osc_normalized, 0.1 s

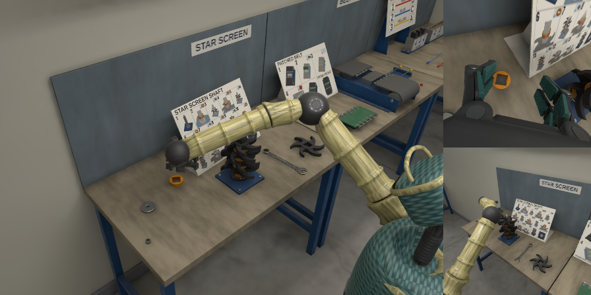R 905 -127 122, 35 -57 -74, -85 -52 0, 84. Base. Camera 212 806 1062, 39 -70 -60, -87 -49 0

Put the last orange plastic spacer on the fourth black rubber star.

[0.059, 0.013, -0.074, -0.051, -0.027, -0.037, -0.49, 0.000, 0.000, 0.000]
